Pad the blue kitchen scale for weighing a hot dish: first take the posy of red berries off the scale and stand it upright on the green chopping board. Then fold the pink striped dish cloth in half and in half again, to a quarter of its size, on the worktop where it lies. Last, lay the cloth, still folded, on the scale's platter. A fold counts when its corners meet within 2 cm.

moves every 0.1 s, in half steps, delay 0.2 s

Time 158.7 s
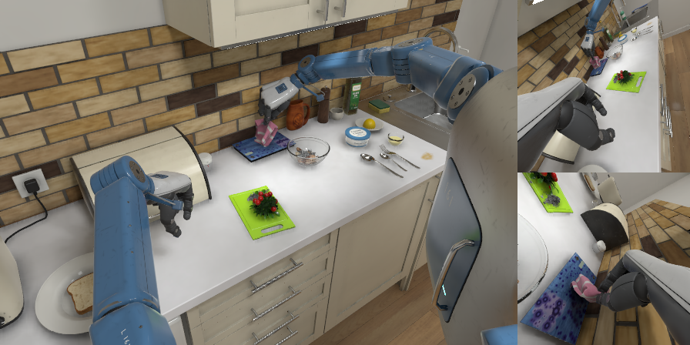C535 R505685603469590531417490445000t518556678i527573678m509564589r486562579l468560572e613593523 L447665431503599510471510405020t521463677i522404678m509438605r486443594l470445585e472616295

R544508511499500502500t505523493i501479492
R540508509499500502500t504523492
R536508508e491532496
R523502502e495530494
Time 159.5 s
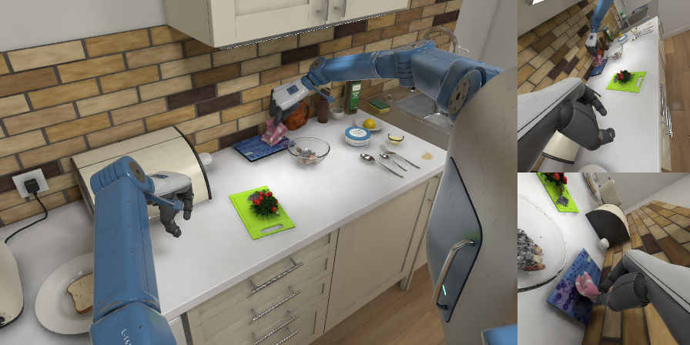C535 R516688607468590529417488446000t516555678i524572678m509564589r486562579l468560572e616596522 L447665431503599510471510405020t521463677i522404678m509438605r486443594l470445585e472616295

hold
hold
R506494492
R506492492
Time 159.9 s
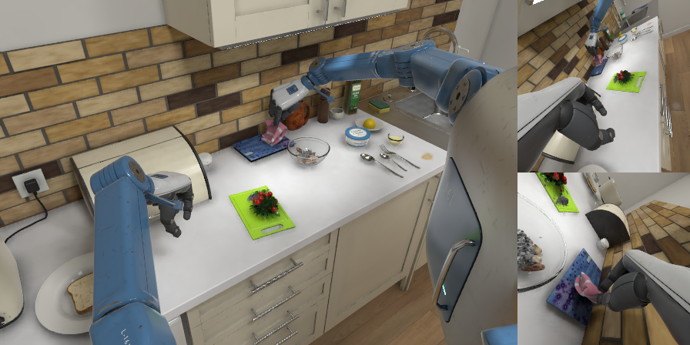C535 R516688607468590529417488446000t518556678i526573679m509564589r486562579l468560572e615595522 L447665431503599510471510405020t521463677i522404678m509438605r486443594l470445585e472616295

hold
hold
hold
hold
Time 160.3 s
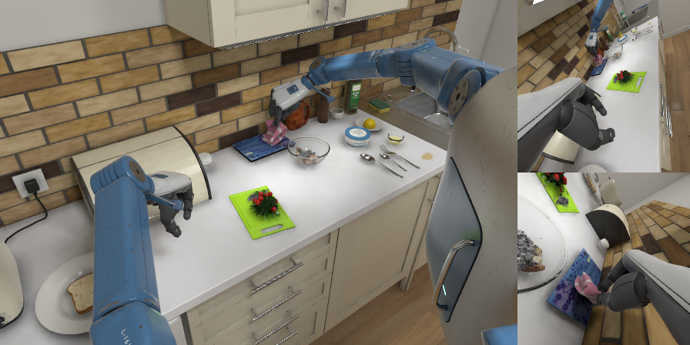C535 R516688606468590530417488446000t518556678i526573679m509564589r486562579l468560572e616595523 L447665431503599510471510405020t521463677i522404678m509438605r486443594l470445585e472616295

hold
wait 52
R499492484500498500500
R491488474e498512499
R484486467500496500500e502514497
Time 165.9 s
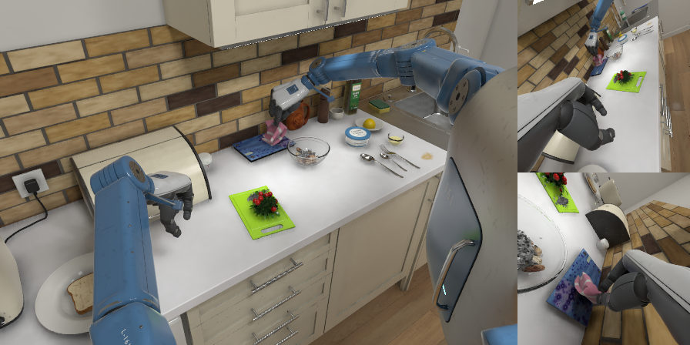C535 R516688606468590530417488446000t518556678i526573679m509564589r486562579l468560572e616595523 L447665431503599510471510405020t521463677i522404678m509438605r486443594l470445585e472616295

R486490468e503520495
R485494470500496503500e498524496
R488498472e498528496
R495498479499498502500
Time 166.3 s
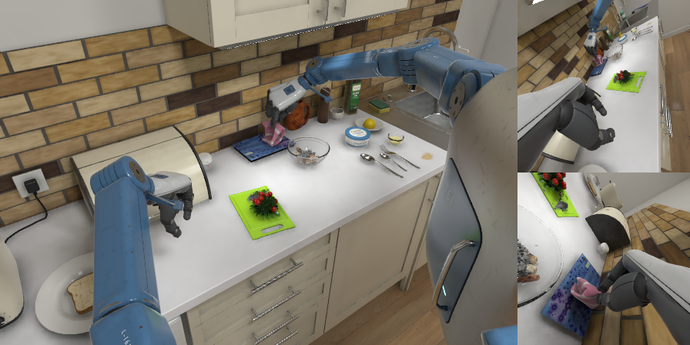C535 R513686601468590529418489444000t518556678i526573679m509564589r486562579l468560572e618594523 L447665431503599510471510405020t521463677i522404678m509438605r486443594l470445585e472616295

R501496488
Rt505525492i501477491
Rt505523492i501479491
Ri499480492
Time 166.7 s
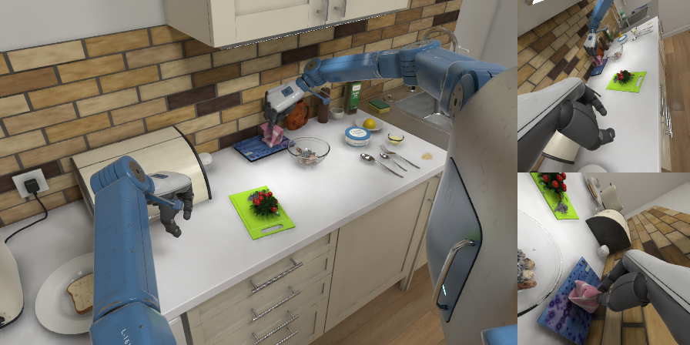C535 R511687599467590528419488443000t518556678i527573679m509564589r486562579l468560572e619595522 L447665431503599510471510405020t521463677i522404678m509438605r486443594l470445585e472616296

hold
hold
hold
hold
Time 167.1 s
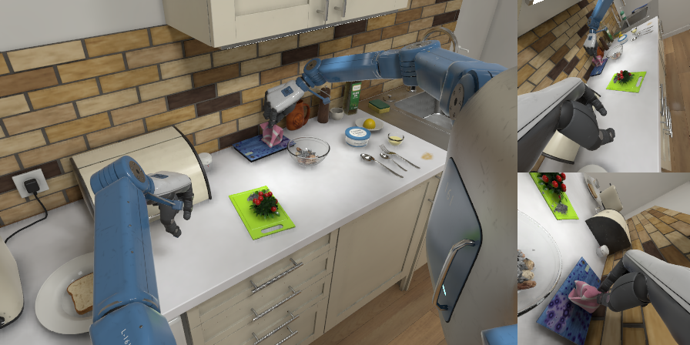C535 R511687599467590528419488443000t517556677i525573678m509564589r486562579l468560572e619595522 L447665431503599510471510405020t521463677i522404678m509438605r486443594l470445585e472616295

hold
hold
hold
hold
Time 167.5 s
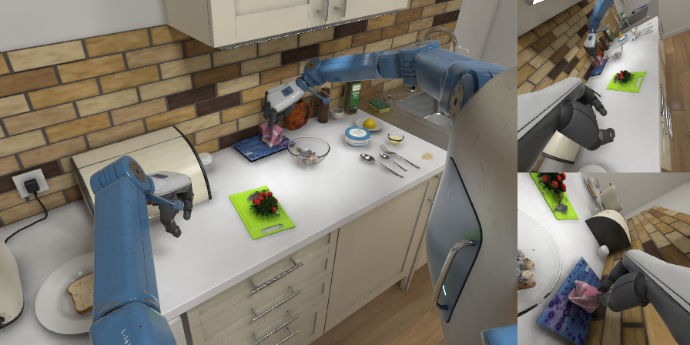C535 R511687599467590528419488443000t517556677i525573678m509564589r486562579l468560572e619595522 L447665431503599510471510405020t521463677i522404678m509438605r486443594l470445585e472616295

hold
hold
hold
hold
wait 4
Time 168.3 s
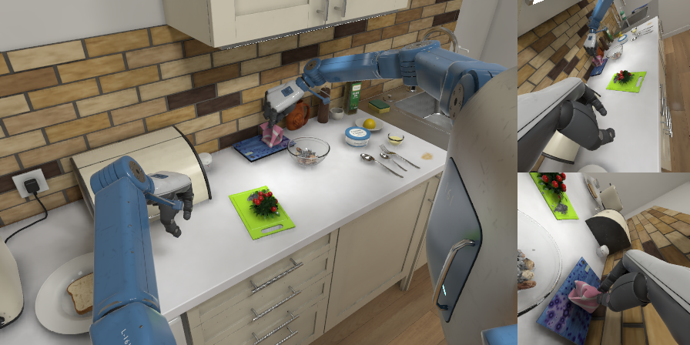C535 R511687599467590528419488443000t517556677i525573678m509564589r486562579l468560572e619595522 L447665431503599510471510405020t521463677i522404678m509438605r486443594l470445585e472616295

hold
hold
hold
hold
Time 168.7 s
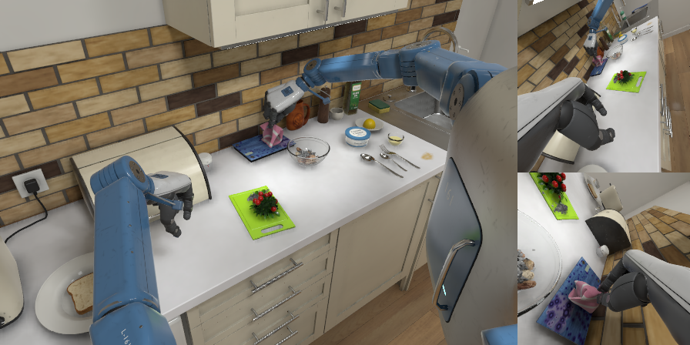C535 R511687599467590528419488443000t517556677i525573678m509564589r486562579l468560572e619595522 L447665431503599510471510405020t521463677i522404678m509438605r486443594l470445585e472616296

hold
hold
hold
hold
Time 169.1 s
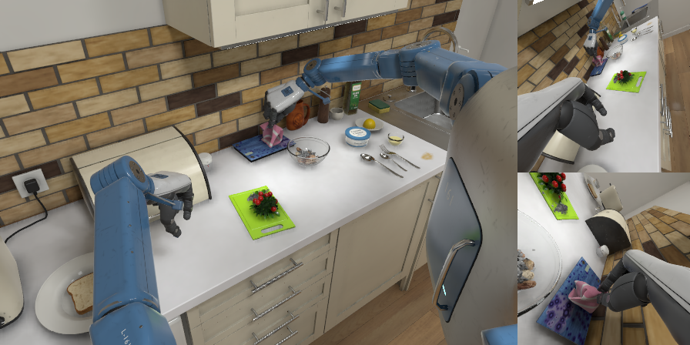C535 R511687599467590528419488443000t517556677i525573678m509564589r486562579l468560572e619595522 L447665431503599510471510405020t521463677i522404678m509438605r486443594l470445585e472616296

hold
R499498504
R492502514502502501500
R487506518500504500500t506525492i502477491
R487506518t507529490i504473489
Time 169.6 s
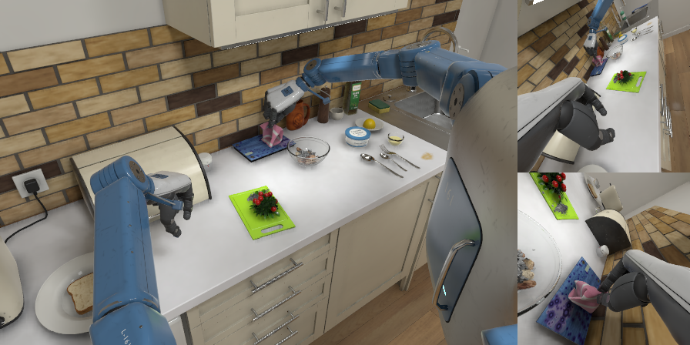C535 R510687600467590528419488443000t517556677i525573678m509564589r486562579l468560572e618596522 L447665431503599510471510405020t521463677i522404678m509438605r486443594l470445585e472616296

R491502509t504525491i498479491
Rt507527490i496478490
Rt513530489i505472487
Rt513524492i504479491m500500499r500500499
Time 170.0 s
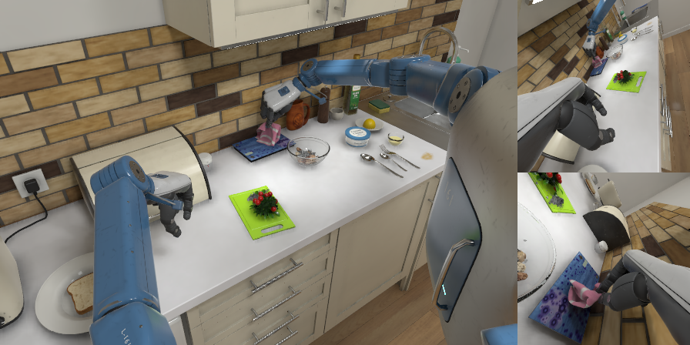C535 R507689604467590528418487444000t511558676i524571678m509564589r486562579l468560572e611604521 L447665431503599510471510405020t521463677i522404678m509438605r486443594l470445585e472616296

R506494495t512521494i502482493
hold
hold
R502496497m500500501
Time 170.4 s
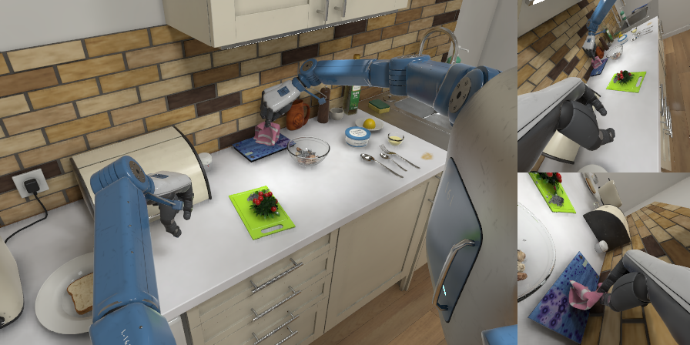C535 R507688604467590528418488444000t510558676i524571678m509564588r486562579l468560572e612603521 L447665431503599510471510405020t521463677i522404678m509438605r486443594l470445585e472616295

hold
hold
hold
hold
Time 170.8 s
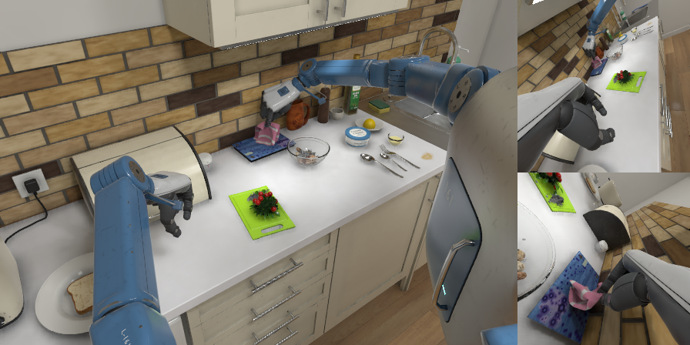C535 R507689604467590528418488444000t510558676i524571678m509564589r486562579l468560572e611604521 L447665431503599510471510405020t521463677i522404678m509438605r486443594l470445585e472616295

hold
hold
hold
R506496495
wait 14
R503494495
hold
hold
hold
hold
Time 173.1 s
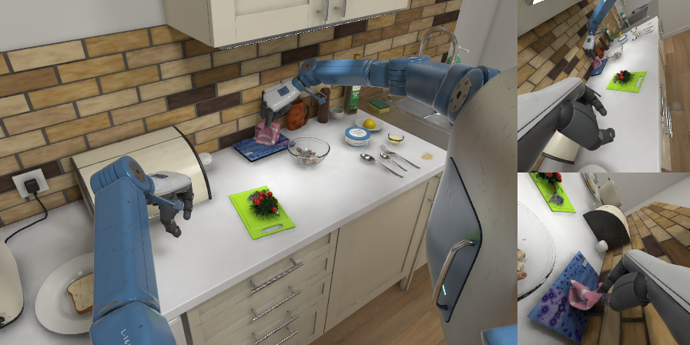C535 R507688604467590529418488444000t510558676i524571678m509564589r486562579l468560572e611604521 L447665431503599510471510405020t521463677i522404678m509438605r486443594l470445585e472616295

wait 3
R499478487503502500500
R492460477504502498500
R483448469503502495500t513523493i504479492
R479452461503502495500t514527491i505475489
R467462453t513521494i504481493
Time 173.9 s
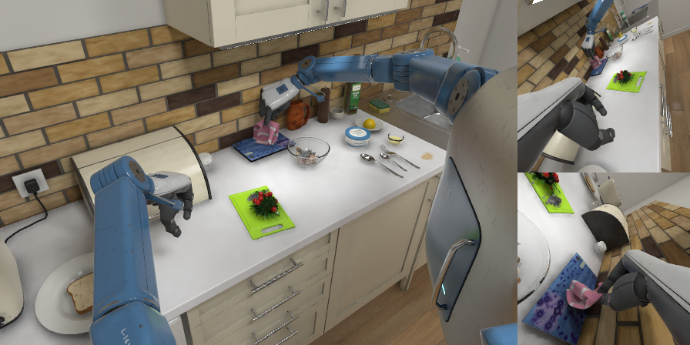C535 R505684602469590530417490445000t510558676i524571678m509564589r486562579l468560572e614600522 L447665431503599510471510405020t521463677i522404678m509438605r486443594l470445585e472616295

R459472447t513523493i504479492
R453480442t512521493i502480492
R456484445502500501500t511523492i501480491
R476496461t511527490i500477489
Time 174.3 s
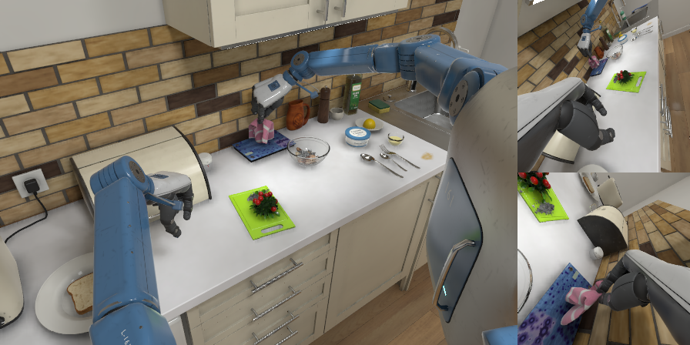C535 R498678593471590532416493446000t512558676i526570678m509564589r486562579l468560572e617591523 L447665431503599510471510405020t521463677i522404678m509438605r486443594l470445585e472616295

R502510484498500503500t510522493i498481492
R527522507497498505500t515525492i505475489
R541526519497498505500t511520494i498481492m500500499
R544524524499500504500t511513496i495488495
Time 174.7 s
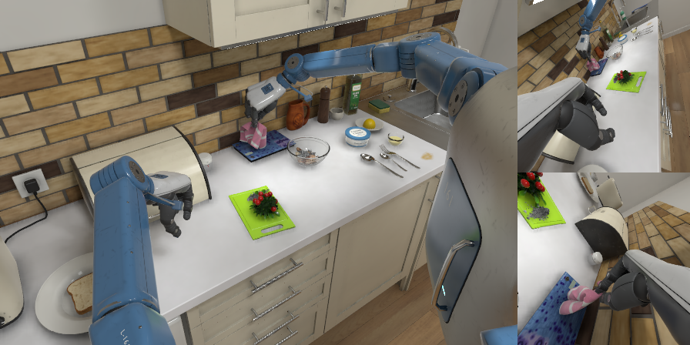C535 R494679587471590532416492446000t513564675i533565676m509564589r486562579l468560572e617590523 L447665431503599510471510405020t521463677i522404678m509438605r486443594l470445585e472616296

R543520523498500503500i502484494e492526497
R541516522499500502500t517515496i503483493m500499500e493526495
R539512520t515514496i500486494
R541512519500500500500t514517494i499484492
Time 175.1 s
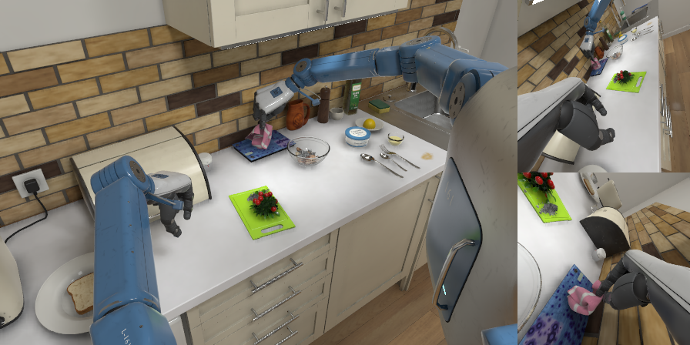C535 R501685593468590530417489445000t508565674i529565676m509565588r486562579l468560572e618592523 L447665431503599510471510405020t521463677i522404678m509438605r486443594l470445585e472616295

R537510516t515514496i500487494
R525504510
R513500499500502500500
hold
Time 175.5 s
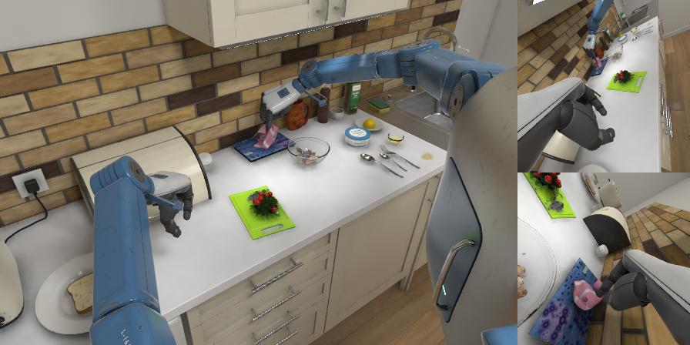C535 R507687597467590529417488445000t506565673i526564676m509564588r486562579l468560572e619595522 L447665431503599510471510405020t521463677i522404678m509438605r486443594l470445585e472616295

hold
hold
R506494495
hold
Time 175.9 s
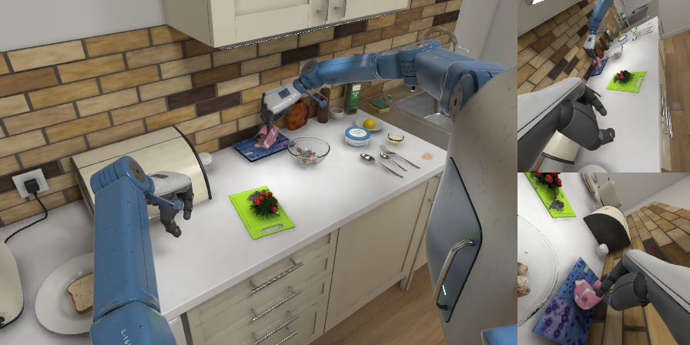C535 R508688598468590529417488446000t506565673i526564676m509564588r486562579l468560572e619595522 L447665431503599510471510405020t521463677i522404678m509438605r486443594l470445585e472616296

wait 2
R503494495500508497500
R503494495497516493500t516512497i500490495
R503492495495526489500t516513497
R503492495492532487500t517515496i502487494
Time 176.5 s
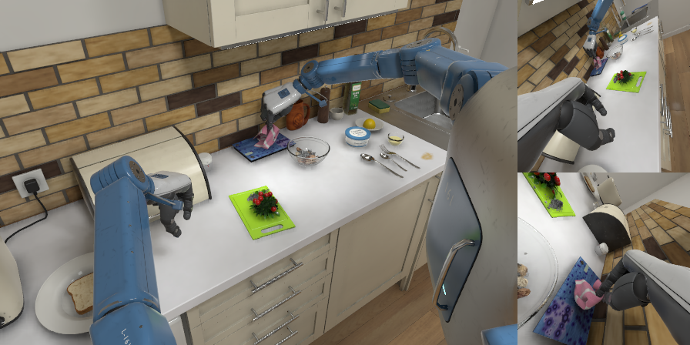C535 R508688598470591530415489449000t506565673i526564676m509564588r486562579l468560572e619594522 L447665431503599510471510405020t521463677i522404678m509438605r486443594l470445585e472616296

R502490494492536487500t518517496i503485494
R501490496492536487500t518519495i503483493
R502494497494536488500t518521493i504481491
R507498497491536491500t518523492i504480490
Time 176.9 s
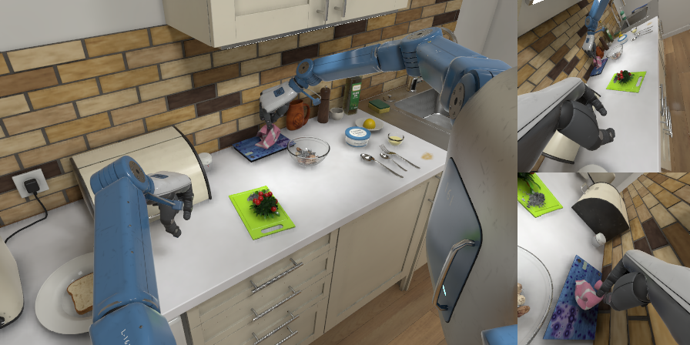C535 R509688598486595530405496469000t505565673i525564676m509564588r486562579l468560572e619587523 L447665431503599510471510405020t521463677i522404678m509438605r486443594l470445585e472616295

R510502497492538494500
R510502500492538497500t518522493i503484492
R508502499492538497500
R511504498491536496500t517519494
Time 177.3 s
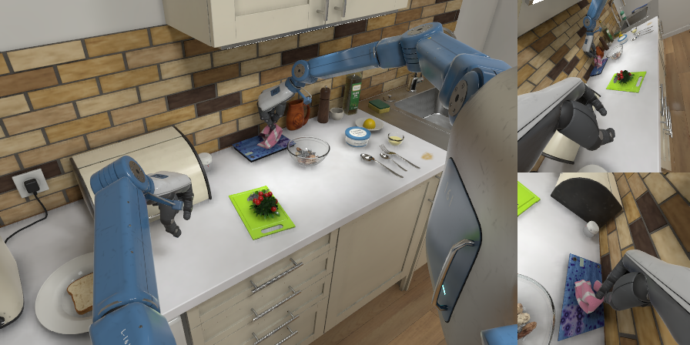C535 R510689598500597525400502496000t506567673i526557673m509564588r486562579l468560572e619584524 L447665431503599510471510405020t521463677i522404678m509438605r486443594l470445585e472616296

R510502497492530497500i502490495
R508502499496522499500
R504498498498512499500
Rt516514496i501493496
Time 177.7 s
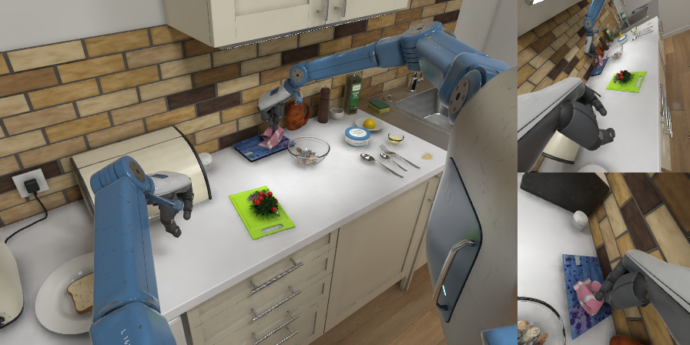C535 R512690598508598518402505519000t507569672i527556672m509565588r486562579l468560572e619584524 L447665431503599510471510405020t521463677i522404678m509438605r486443594l470445585e472616296

Rt516507499i500499500
Rt515504501i499504502
hold
hold
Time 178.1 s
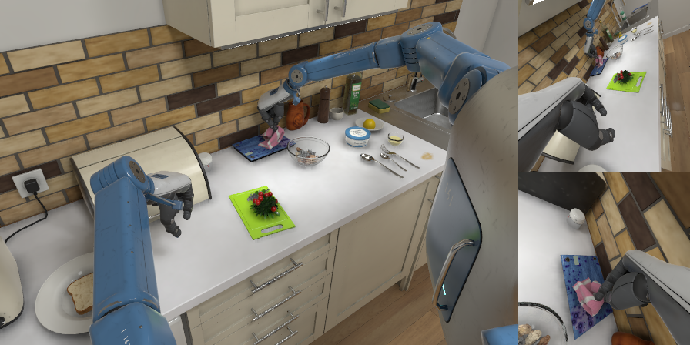C535 R512691598510598517403506522000t507569672i527556672m509565588r486562579l468560572e619584524 L447665431503599510471510405020t521463677i522404678m509438605r486443594l470445585e472616295

hold
R508506503500498503500
R511516508502498504500
R516526511502498504500t516505500i500501501
R514524512503498507500t515504500i499502501
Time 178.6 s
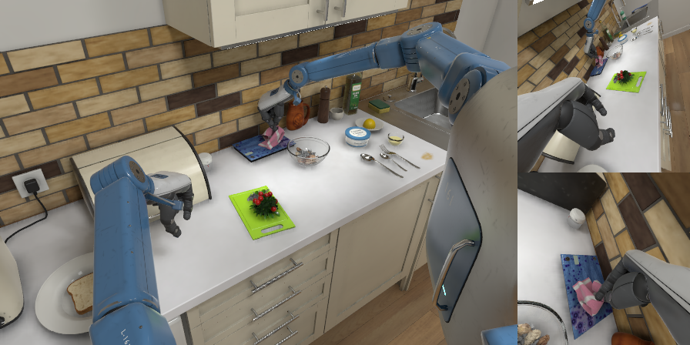C535 R513692599509598518402505521000t507569673i527556672m509565588r486562579l468560572e619584524 L447665431503599510471510405020t521463677i522404678m509438605r486443594l470445585e472616296

R515524510503496507500t515505500i499501501
R513520509t516508499i500499500
Rt516510498i501496498
R506500499t516508499i501498499
